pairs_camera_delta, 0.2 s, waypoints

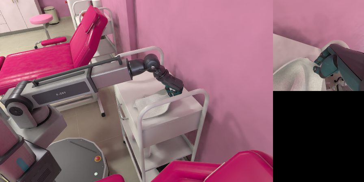R 194 22 932, 7 76 64, 99 3 -14, 3, tips 15 33 122, 22 50 120, 9 51 124, -8 29 72, -17 30 62. Camera 1453, -7 -77 -63

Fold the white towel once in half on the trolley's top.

position x=-3 y=-68 z=-31 rotation rx=-0.4 ry=+3.4 rz=+3.5 grip=-3 thumb thumb_x=+3 thumb_y=+22 thumb_z=-8 index index_x=-1 index_y=-7 index_z=-3 middle middle_x=-4 middle_y=-13 middle_z=-6 ring ring_x=+0 ring_y=-1 ring_z=-6 little little_x=+1 little_y=+1 little_z=-4
